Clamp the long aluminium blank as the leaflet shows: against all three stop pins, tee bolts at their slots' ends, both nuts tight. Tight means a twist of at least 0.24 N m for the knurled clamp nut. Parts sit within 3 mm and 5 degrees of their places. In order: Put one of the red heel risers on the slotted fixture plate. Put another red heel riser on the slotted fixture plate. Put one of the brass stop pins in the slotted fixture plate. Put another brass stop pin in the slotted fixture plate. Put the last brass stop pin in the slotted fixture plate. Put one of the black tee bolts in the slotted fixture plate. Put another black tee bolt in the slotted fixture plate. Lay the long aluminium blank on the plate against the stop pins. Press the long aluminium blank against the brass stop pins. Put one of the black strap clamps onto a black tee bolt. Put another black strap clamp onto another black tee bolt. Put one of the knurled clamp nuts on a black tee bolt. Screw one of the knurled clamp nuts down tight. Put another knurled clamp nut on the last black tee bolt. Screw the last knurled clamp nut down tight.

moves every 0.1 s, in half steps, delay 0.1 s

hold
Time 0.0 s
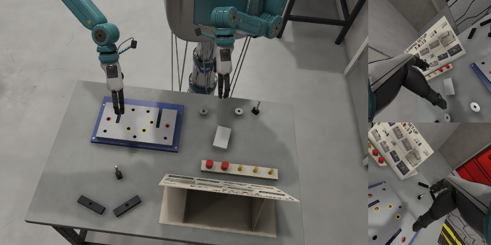C557 R453725424500600500514500401096t515488623i521606624m504606625e404642495 L539718438500600500486500599096t515512623i521394624m504394625e587704500

Le509498491
Le521494478
Le527490470
hold
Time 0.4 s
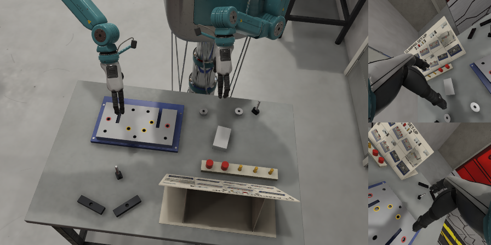C557 R453725424500600500514500401096t515488623i521606624m504606625e404642495 L539718438500600500486500599096t515512623i521394624m504394625e591703497

hold
hold
B500499499
B498492496
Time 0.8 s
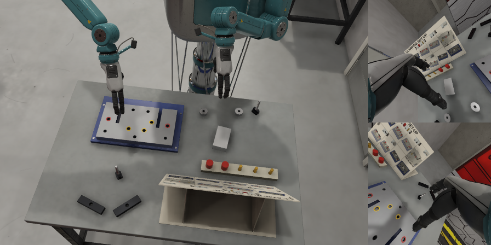C557 R453725424500600500514500401096t515488623i521606624m504606625e404642495 L539718438500600500486500599096t515512623i521394624m504394625e591703496

B494479489
B490465482
B487454476
B485446472
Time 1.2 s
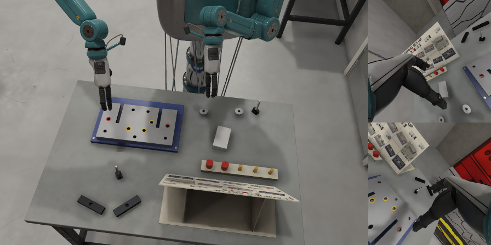C557 R434725431500600500509500400096t515488623i521606624m504606625e389642503 L521718440500600500491500600096t515512623i521394624m504394625e576703495

B484443471
B484444471
B485449473
B487457477
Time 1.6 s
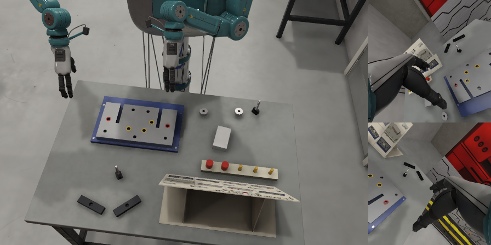C557 R400725444500600500500500400096t515488623i521606624m504606625e362642520 L487718445500600500500500600096t515512623i521394624m504394625e548703496

B490468483
B495481490
hold
hold
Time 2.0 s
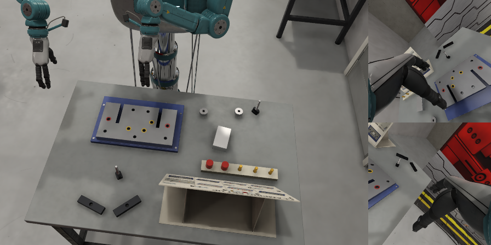C557 R387725451501600500497500400096t515488623i521606624m504606625e352642528 L474718449501600500503500600096t515512623i521394624m504394625e537703497

hold
hold
hold
hold
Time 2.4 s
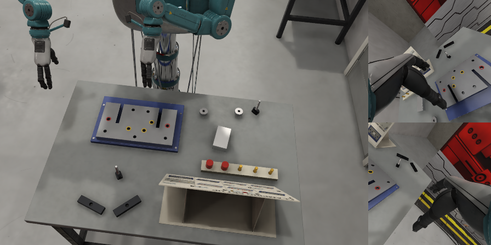C557 R388725450500600500497500400096t515488623i521606624m504606625e353642528 L476718448500600500503500600096t515512623i521394624m504394625e537703497

hold
hold
hold
hold
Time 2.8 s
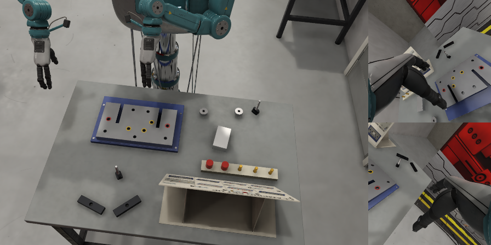C557 R388725450500600500497500400096t515488623i521606624m504606625e353642528 L476718448500600500503500600096t515512623i521394624m504394625e537703497

R500502500 L500502500
R500508500e500508500 L500508500e510502483
R500522500e500518497 L500522500e512514477
R500536500e500530497 L501536498e508532486
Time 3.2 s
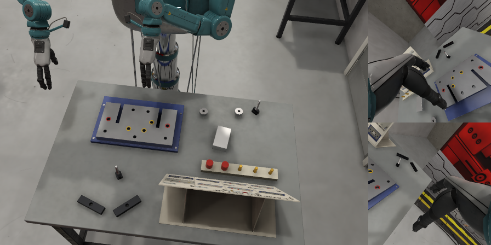C557 R388728450500600500497500400096t515488623i521606624m504606625e353645528 L476720448500600500503500600096t515512623i521394624m504394625e539704494

R498546499e500542497 L500546500e502542497
R500554500e500554500 L500554500e503546502
R501550498e501550498 L500550500e502546501
R500548500e500544497 L500546500e500546500
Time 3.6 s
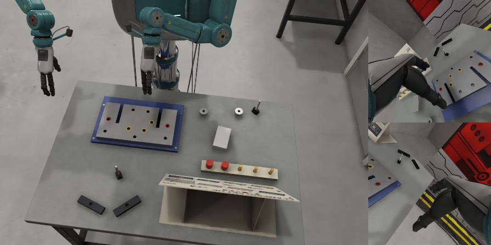C557 R388739450500600500497500400096t515488623i521606624m504606625e353655527 L476732448500600500503500600096t515512623i521394624m504394625e540713494

R500544500e499538494 L500544500e498544499
R500542500e499536494 L500544500e500544500
R500540500e499536494 L500542500e500542497
R500542500e499536494 L500542500e500542497
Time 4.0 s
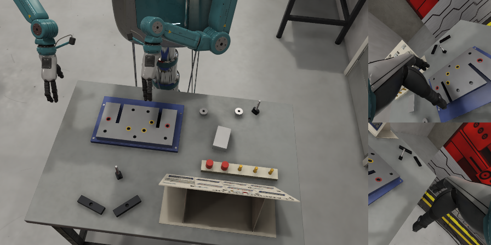C557 R388747450500600500497500400096t515488623i521606624m504606625e353663526 L476740448500600500503500600096t515512623i521394624m504394625e540723494

R500540500e499534494 L500540500e500542497
R500540500e499534494 L500540500e498542499
R502542501e499532494 L500540500e498542499
R500538500e499532492 L500540500e500542497
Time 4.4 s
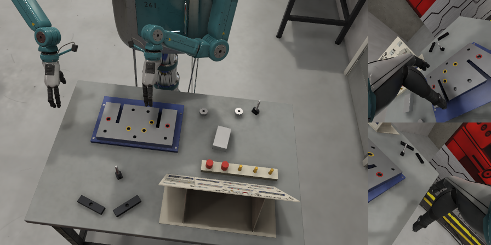C557 R388756450500600500497500400096t515488623i521606624m504606625e352670525 L476749448500600500503500600096t515512623i521394624m504394625e539732493

R500536500e499528492 L500538500e498542496
R502534501e500522490 L500532500e496542495
R500520497e499512492 L500520500e495532494
L500506500
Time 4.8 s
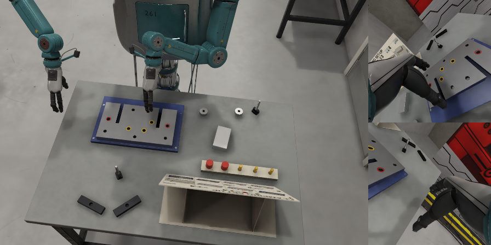C557 R388763450500600500497500400096t515488623i521606624m504606625e352675523 L476755448500600500503500600096t515512623i521394624m504394625e539740492

hold
R500502503
hold
hold
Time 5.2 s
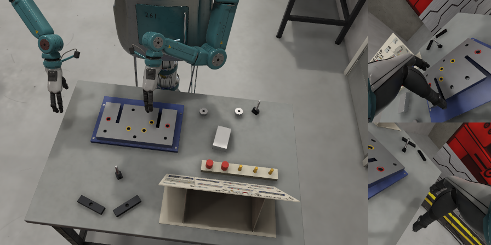C557 R388763450500600500497500400096t515488623i521606624m504606625e352675523 L476755448500600500503500600096t515512623i521394624m504394625e539740492

L509504491t500499500i500501500m500501500
L519504484500502500500t500498501i500502501m500503500
L530504472500504500500t500492502i500506502m500505500
L539504459500506500500t500496501i500504501m500502500
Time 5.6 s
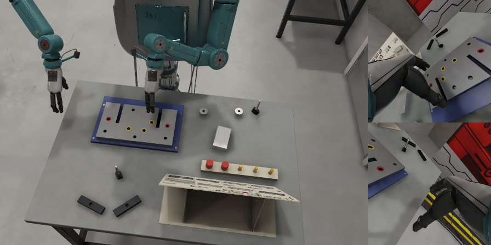C557 R388763450500600500497500400096t515488623i521606624m504606625e352675523 L479756445500600500504500600096t515509624i521397625m504397625e542740491

R500500500 L550504447500506500500t500496501
L557506440500508500500t500493502i500504501m500501501
L563506437500508500500t500498500i500498499m500505500
L567504434500508500500t500498499
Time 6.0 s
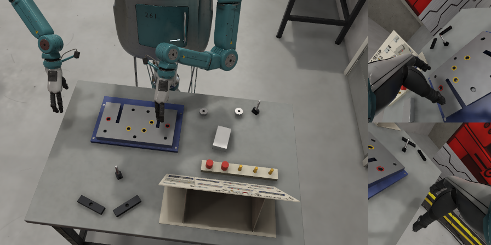C557 R388763450500600500497500400096t515488623i521606624m504606625e352674523 L491757433501600500510500600085t515502626i521405627m504399626e552739488

L567504434500508500500i500496498m500504500
L565504436499508502500t500498499i500499498m500505500e556480481
L564504438499508502500t500496500i500503498m500505500
L565504436500508500500t500495500i500505498m500504500
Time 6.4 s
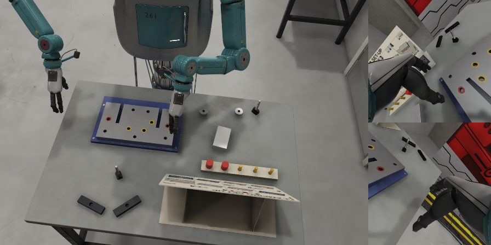C557 R388763450500600500497500400096t515488623i521606624m504606625e352674523 L505757419500600500516500599079t516500624i521406626m504406625e564735484

L562506434500508500500t500495500i500501499m500505500
L560508433500508500500t500495500i500504500m500505500
L561510435498508499500t500495500i500505500m500505500
L561512438497510500500t500495500i500508500m500505500
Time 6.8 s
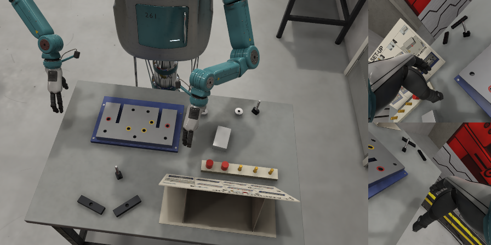C557 R388763450500600500497500400096t515488623i521606624m504606625e352674523 L518759405501600500522499598068t516494624i521411625m504412625e571730481

L562516441499510502500t500495500i500505500m500505500
L561520443500510500500t500496500i500505500m500505500
L556528446t500496500i500504500m500505500
L547538452t500492500i500506500m500503500
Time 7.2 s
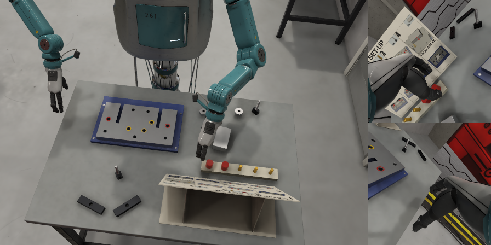C557 R388763450500600500497500400096t515488623i521606624m504606625e352674523 L531764393501600501529499596056t516489624i521418625m504418626e575726477

L530544468t500499500i500501500
L516546484t500494500i500504500m500503500
L505540496t500502500i500499500m500501500
L502530501
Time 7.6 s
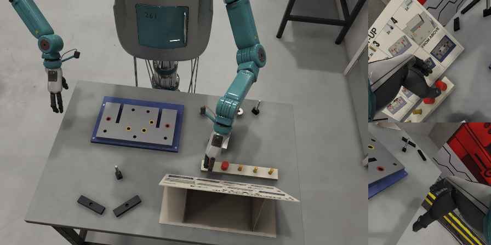C557 R388763450500600500497500400096t515488623i521606624m504606625e352674523 L535773389500600500528500596049t516485624i521421625m504421626e574726477

L499518502
hold
L500500500
hold
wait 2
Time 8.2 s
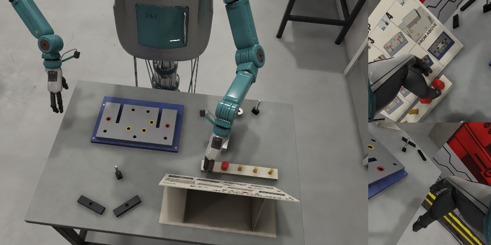C557 R388763450500600500497500400096t515488623i521606624m504606625e352674523 L535775389500600500528500596052t515487624i521420625m504420626e573726477

L500506500t500499500
L500512500t500498500i500502500m500502500
L502518501500502500500t500495500i500503500
L500522503t500498500i500502500m500502500
L500524503t500497500i500502500m500502500
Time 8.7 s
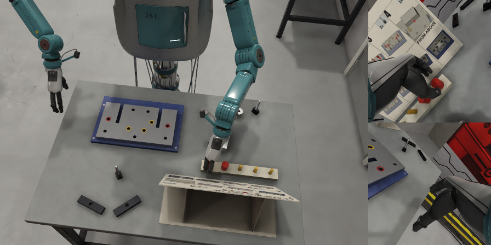C557 R388763450500600500497500400096t515488623i521606624m504606625e352674523 L535777389500600500529500596047t516484624i521422625m504422626e573727478

L500522503t500492499i500505499m500504499
L500518503t500498500i500501500m500501500
L500514503t499501500
L500508500
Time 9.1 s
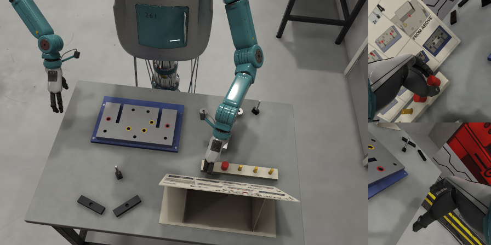C557 R388763450500600500497500400096t515488623i521606624m504606625e352674523 L535782390500600500529500596040t516480624i521425625m504424625e572728478

Lt500502500
hold
Lt500497500i500503500m500503500
Lt500495500i500505500m500505500
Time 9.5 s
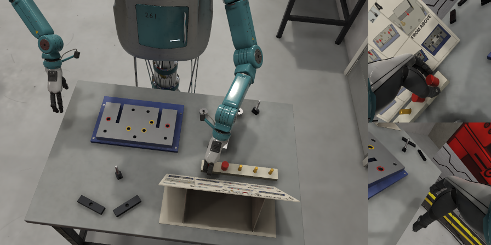C557 R388763450500600500497500400096t515488623i521606624m504606625e352674523 L535782389500600500529500596042t515482624i521424625m504424625e572728478

Lm500505500
Lt500496500i500505500m500505500
Lt500496500i500505500m500505500
Lt500496500i500505500m500505500
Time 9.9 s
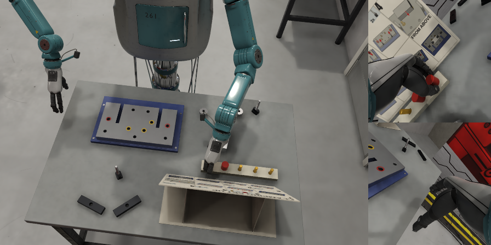C557 R388763450500600500497500400096t515488623i521606624m504606625e352674523 L535782389500600500529500596030t515476624i521431625m504431626e572728478

Lt500496500i500505500m500505500
Lt500496500i500505500m500505500
Lt500501500i500505500m500505500
Lt500499500i500502500m500501500
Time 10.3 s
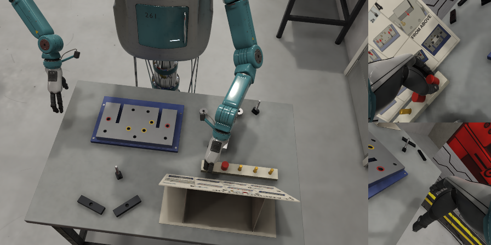C557 R388763450500600500497500400096t515488623i521606624m504606625e352674523 L535782389500600500529500596023t515474625i521436626m504437626e572728478

Lt500491498i500505498m500502499
Lt501482496i500509497m500504498
Lt502478494i500512496m500506497
Lt502480494
L500500500t502479494i499513496m500507498
Lt502480494
hold
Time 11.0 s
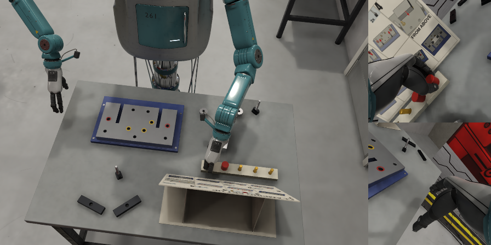C557 R388763450500600500497500400096t515488623i521606624m504606625e352674523 L535782389500600500529500596020t515472624i521436625m504437626e572728478

L500498500
L500490500
L502478501
L502462501
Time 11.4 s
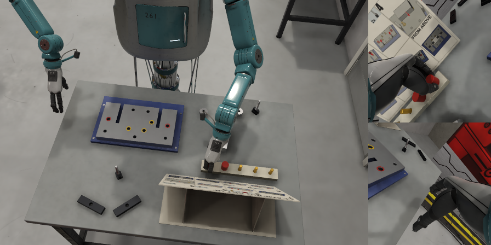C557 R388763450500600500497500400096t515488623i521606624m504606625e352674523 L535780390500600500529500596020t515472624i521436625m504437626e573728478

L499450502
L485440507
L471438513
L452450522500504500500
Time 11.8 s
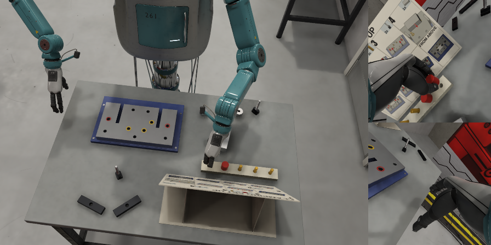C557 R388763450500600500497500400096t515488623i521606624m504606625e352674523 L533769391500600500529500596020t515472624i521436625m504437626e574726478

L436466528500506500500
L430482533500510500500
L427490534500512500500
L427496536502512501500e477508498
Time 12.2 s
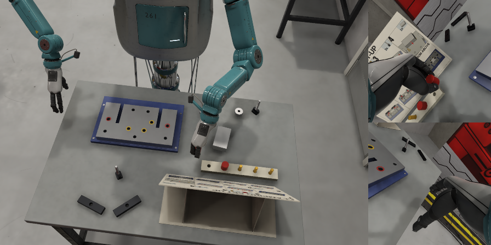C557 R388763450500600500497500400096t515488623i521606624m504606625e352674523 L518764398501600499535500594020t515472624i521436625m504437626e570728478

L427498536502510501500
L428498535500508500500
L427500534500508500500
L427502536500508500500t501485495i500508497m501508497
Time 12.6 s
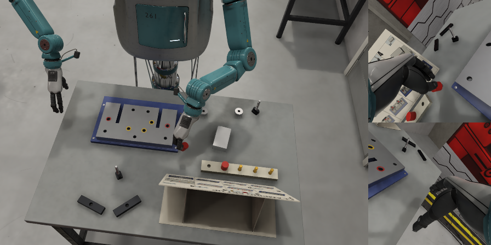C557 R388763450500600500497500400096t515488623i521606624m504606625e352674523 L501764406500600500542500591000t517457620i520446622m504443624e564730478

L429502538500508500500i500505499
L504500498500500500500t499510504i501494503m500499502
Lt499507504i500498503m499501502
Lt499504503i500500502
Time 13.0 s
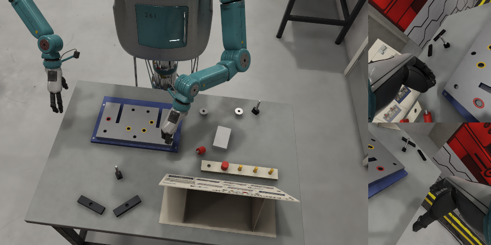C557 R388763450500600500497500400096t515488623i521606624m504606625e352674523 L500764407500600500542500591004t516463623i521443625m504444625e562731478

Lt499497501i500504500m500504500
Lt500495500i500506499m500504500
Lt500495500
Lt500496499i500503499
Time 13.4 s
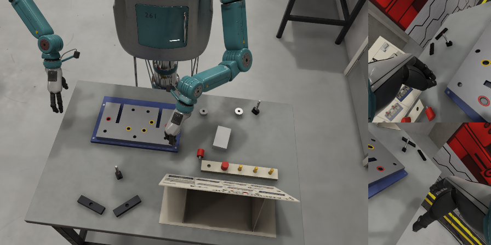C557 R388763450500600500497500400096t515488623i521606624m504606625e352674523 L499764407500600500543500590000t515460625i521448625m504449625e562731478

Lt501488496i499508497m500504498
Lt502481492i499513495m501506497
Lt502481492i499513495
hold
